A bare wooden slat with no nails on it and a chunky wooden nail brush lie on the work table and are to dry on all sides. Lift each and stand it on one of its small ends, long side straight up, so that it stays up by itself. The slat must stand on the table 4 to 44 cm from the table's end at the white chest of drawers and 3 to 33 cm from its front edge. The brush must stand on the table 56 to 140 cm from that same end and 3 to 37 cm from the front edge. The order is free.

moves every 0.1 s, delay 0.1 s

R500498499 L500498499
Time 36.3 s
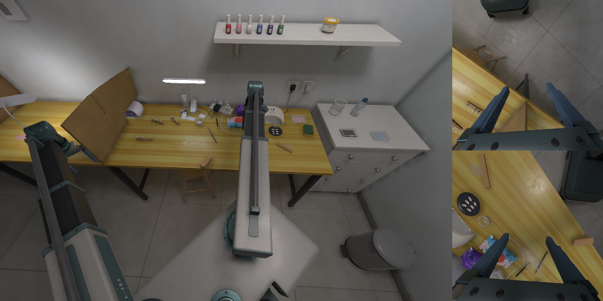C553 R530675428501600499426500433080e527612403 L325675358500600500426500433080e342612339

hold
R499498498500501500500
R497498496499502500500
R496498495499503500500
R495498494499504500500
R493498493498506500500
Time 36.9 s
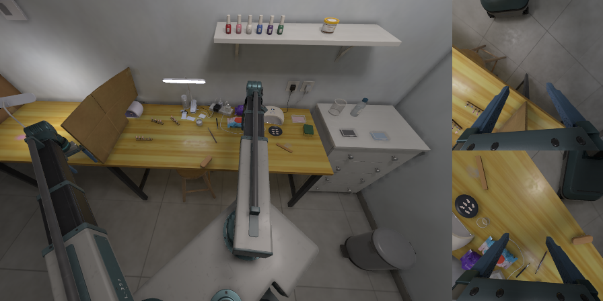C553 R528675427501600498423499436080e526612403 L325675358501600500426500433080e341612339

R491498492497507500500
R490498490496508500500
R489498489496509500500
R487498488496510500500
R484497487495510500500
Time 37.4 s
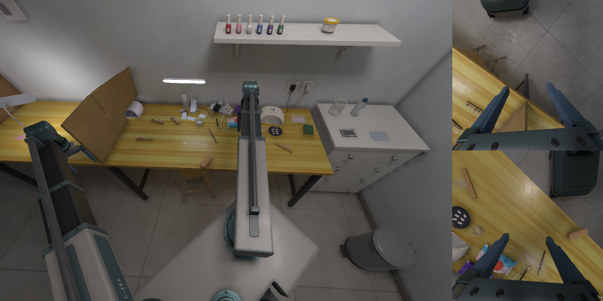C553 R523675423500600492415496448080e522612402 L325675358500600500426500433080e341612339

R482497486495511500500
R481497486495512499500
R480496485494513499500
R479496485494514500500
R478496485494514500500
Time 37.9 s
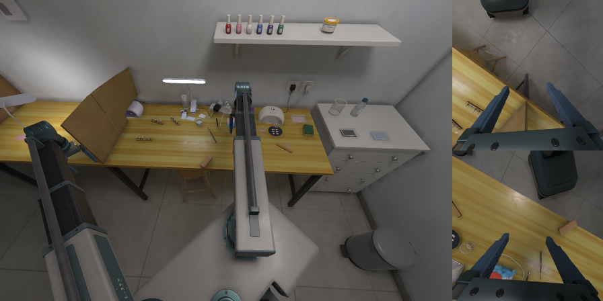C553 R512674416498598482405493470080e515612401 L325675358500600500426500433080e342612339

R477495484494514500500
R475495485494515500500
R474495485494515500500
R473495485494515500500
R473494486494514500500
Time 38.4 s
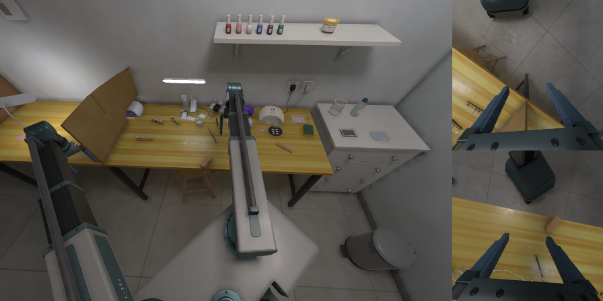C553 R499673408492596472400491498080e506612399 L325675358500600500426500433080e342612339

R473494487493514500500
R473494488494514500500
R473494489494514500500
R474494490494513500500
R475494491495512500500
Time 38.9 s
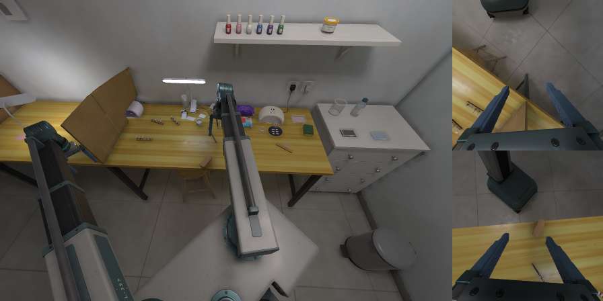C553 R484670401484592464404494526080e498612398 L325675358500600500426500433080e342612339

R476494492495512500500
R477494493495511500500
R480495494496510501500
R482495494497509501500
R484495494497508500500
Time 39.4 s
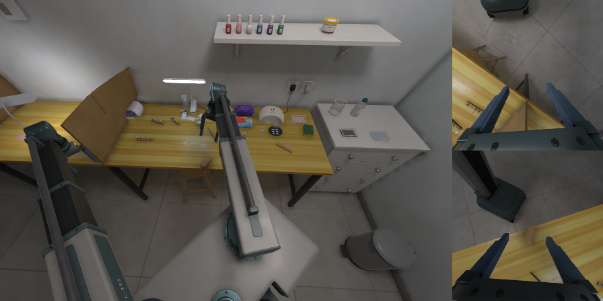C553 R472668398476589460411497546080e491612397 L325675358501600500426500433080e342612339

R486496495497507500500
R488496497497506500500
R490496497498505500500
R493497498499503500500
R496498498499502500500
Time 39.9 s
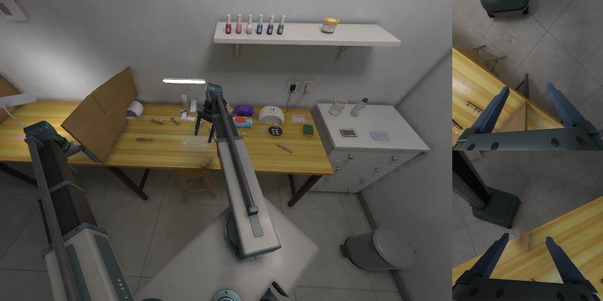C553 R465667396472587458417500556080e487612397 L325675358501600500426500433080e342612339

R498498499
hold
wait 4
R501498498
hold
hold
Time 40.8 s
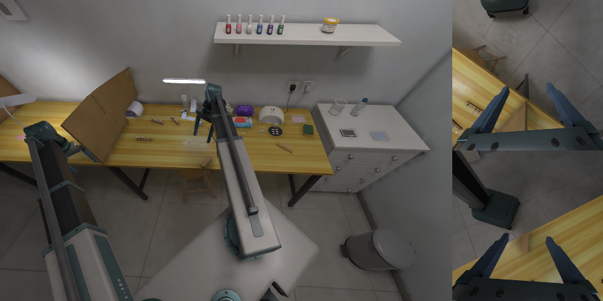C553 R464667396472586458418501557080e487612396 L325675358501600500426500433080e342612339

hold
R501500499 L501500499
R501504499e501506500 L501504499e500506500
R500510499e500512500 L500510499e500512500
R500517499e500517500 L500517499e499517500
R500522499e500521499 L500522499e500521500
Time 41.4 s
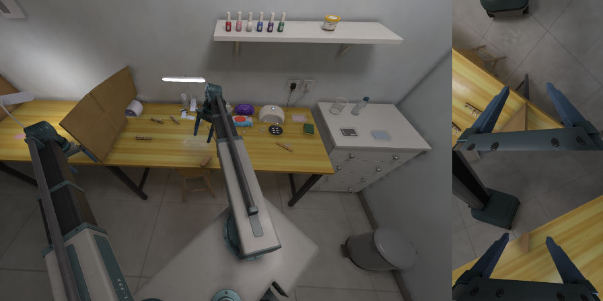C553 R464667396472586458418500557080e487611396 L325675358501600500426500433080e342611339

R500526499e499522497 L500526499e500522500
R500526499e499522497 L500527499e500522500
R501526499e499522498 L500527499e500522500
R501524499e500522499 L501526499e500522500
R500525499e500522499 L501527499e500522500
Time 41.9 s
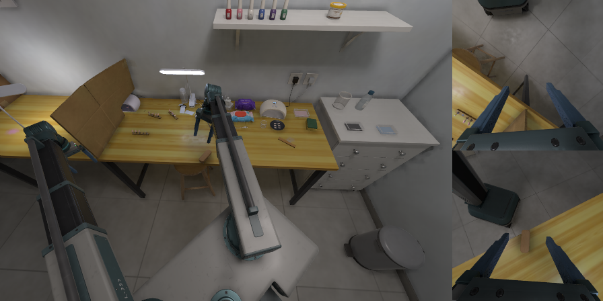C553 R464667396473587460418501557080e486611396 L325675358501600500426500433080e342611339

R500524499e500522500 L500526499e500522500
R500525499e500521499 L500527500e499521501
R501524499e500521500 L500526499e500521500
R501524499e501522500 L501526499e500522500
R500524499e500522500 L500527499e500522500
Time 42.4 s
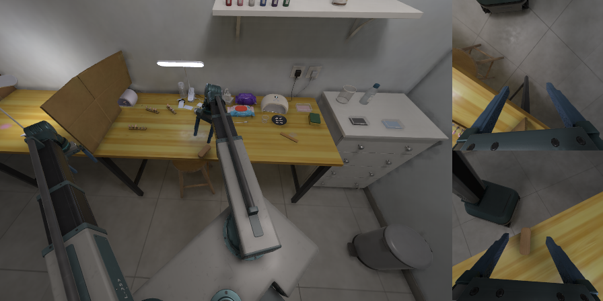C553 R464667396472587459418500557080e486612396 L325675358501600500426500433080e342612339

R500524499e500522500 L500526500e500522500
R500524500e500522500 L500527499e500522500
R500522500e501522501 L501525499e500522500
R500518499e502522503 L501520499e500522500
R501511499e502514502 L500513499e500514500
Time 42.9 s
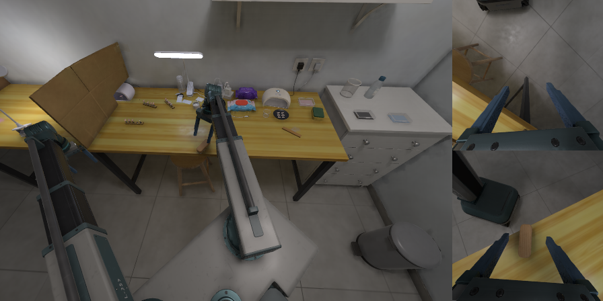C553 R464667396472586458418500557080e487612396 L325675358501600500426500433080e342612339

R501503499
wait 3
R500499499500500500496
R501499499500500500488
R502499499500499500500
R502499498500498501484
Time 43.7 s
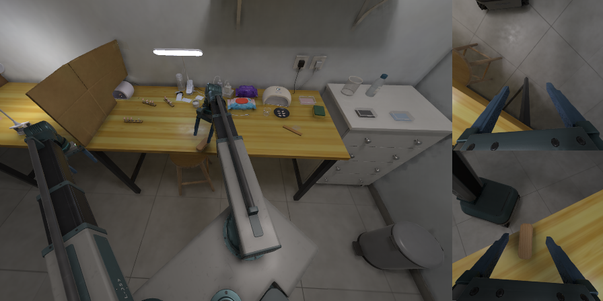C553 R464667396472586458418501557080e487612396 L325675358501600500426500433080e342612339

hold
R501499499
R501499499500500500500
hold
hold
hold
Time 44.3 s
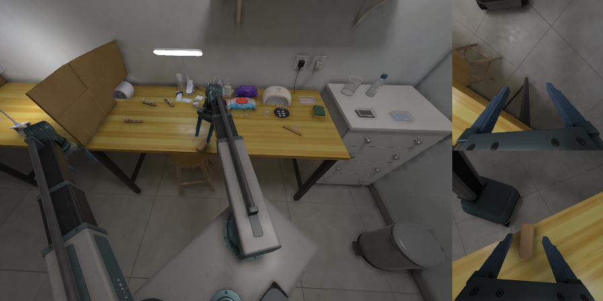C553 R465667395472586458417500555064e487612396 L325675358501600500426500433080e342612339

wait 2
L501499500
R501500499 L501500500
R501501499 L500500499
L500500499
R500501499 L500501499
R500501500 L500501499
R500501500 L500501499
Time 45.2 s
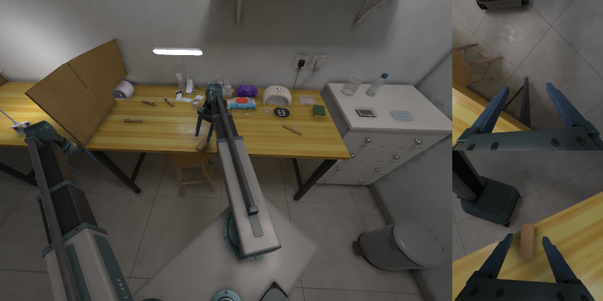C553 R465667395472586458417500555064e487612396 L325675358501600500426500433080e342612339

R500502499 L500501499
R500502499 L501502499
R500503499 L501502499
R501503499 L500503500
R501503499 L500503500
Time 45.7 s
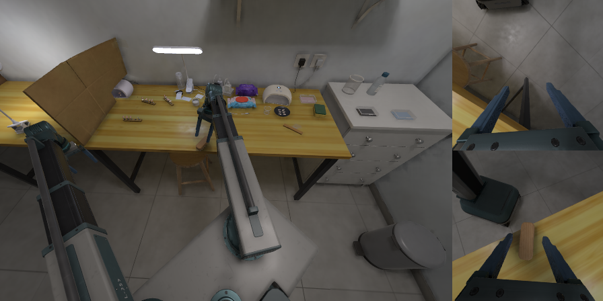C553 R465667395472586458417500555064e487612396 L325675358501600500426500433080e342612339

R500503499 L500503499
R500503499 L500503499
R500503499 L500503499
R500503500 L501503499
R500504500 L501503499
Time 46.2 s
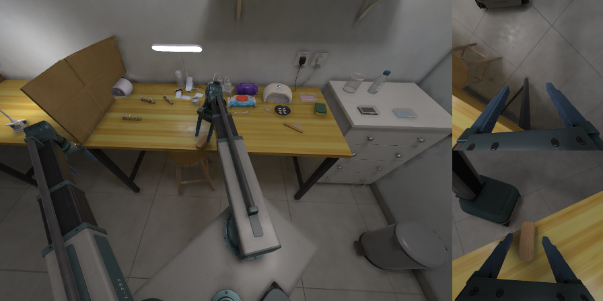C553 R465667395472586458417500555064e487612396 L325675358501600500426500433080e342612339

R501504499 L500504500
R501504499 L500504500
R500503499 L500503499
R500503499 L500503499
R500503499 L500503499
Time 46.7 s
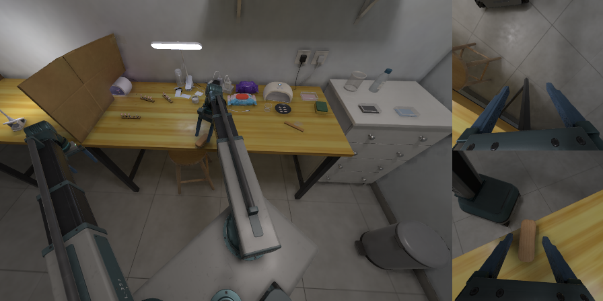C553 R465667395472586458417500555064e487612396 L325675358501600500426500433080e342612339

R500504499 L500503499
R500503499 L500503499
R501503500 L500503499
R501503500 L501503499
R500503499 L501503500
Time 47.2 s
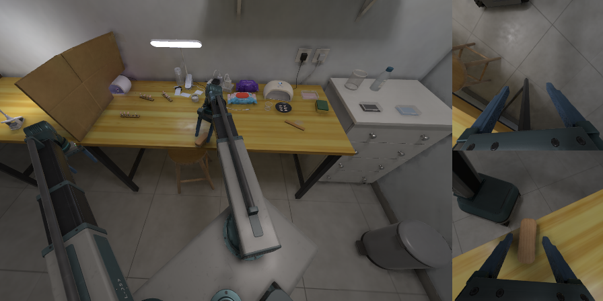C553 R465667395472586458417500555064e487612396 L325675358501600500426500433080e342612339

R500502499 L500502500
R500502499 L500502499
R500502499 L500502499
R500502499 L500501499
R501501499 L500501499
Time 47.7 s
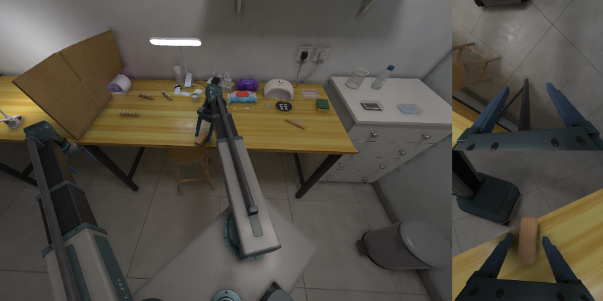C553 R465667395472586458417500555064e487612396 L325675358501600500426500433080e342612339

R501501499
L501500500
R500500500 L501500500
R500500500 L500500499
L500499499
